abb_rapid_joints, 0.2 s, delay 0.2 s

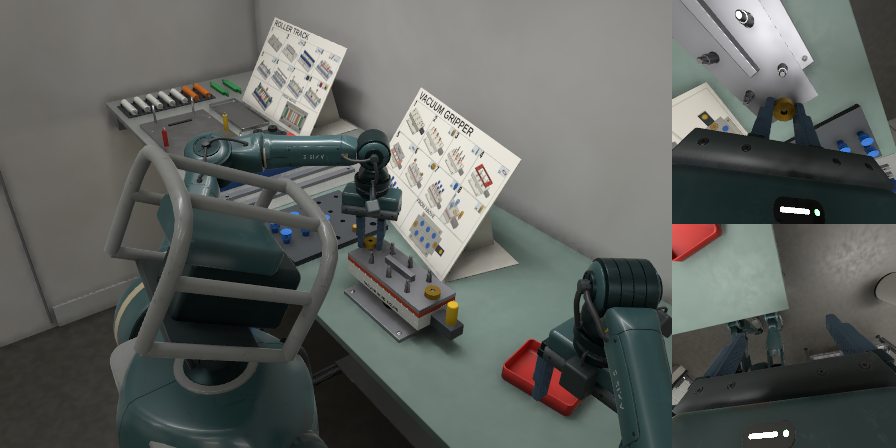R joints 125 58 -88 104 -63 115 -128, 376 -282 200, 0 0 -100, 0 -100 0, 110. L joints 126 48 -117 88 -67 91 75, 492 288 99, 0 0 -100, -64 77 0, 27. Torso joints 256. Base. Camera -160 -534 821, 48 69 -54, 82 -57 -1
T_ROB_R: MoveAbsJ [124.7,58.5,-88.2,104.2,-62.9,115.0,-127.9], vmax, fine, tool0;
T_ROB_R: g_MoveTo 110.0;
T_ROB_L: MoveAbsJ [125.7,47.6,-117.2,88.3,-67.0,91.3,75.1], vmax, fine, tool0;
T_ROB_L: g_MoveTo 26.9;
Set_torso [255.7];
Set_base [0.0,0.0,0.0];

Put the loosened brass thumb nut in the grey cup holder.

T_ROB_L: MoveAbsJ [129.7,46.0,-123.1,88.0,-63.7,88.8,125.4], vmax, fine, tool0;
T_ROB_L: g_MoveTo 17.1;
Set_base [-0.1,0.1,0.0];
